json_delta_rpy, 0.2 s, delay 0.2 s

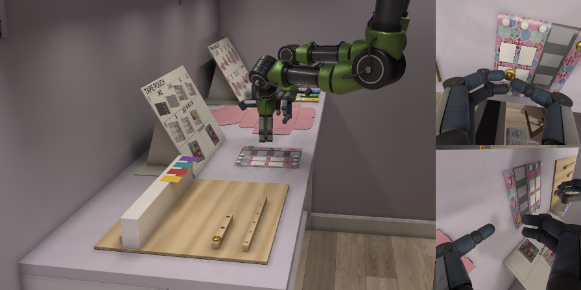R 480 -196 81, -3 69 -72, -3 72 69, 40, tips 0 -29 130, 12 28 130, -12 28 131. L 453 50 74, -1 2 -100, 28 -96 -2, 4, tips 0 12 129, 12 -13 131, -12 -6 129. Base. Camera -81 1583 562, 40 -87 -29, -91 -41 -3

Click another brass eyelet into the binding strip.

{"right": {"position": {"x": 0.1, "y": -0.4, "z": -0.1}}, "left": {"position": {"x": 5.5, "y": -39.0, "z": -13.4}, "rotation": {"roll": 0.0, "pitch": -0.1, "yaw": -1.6}, "grip": 0.00}}
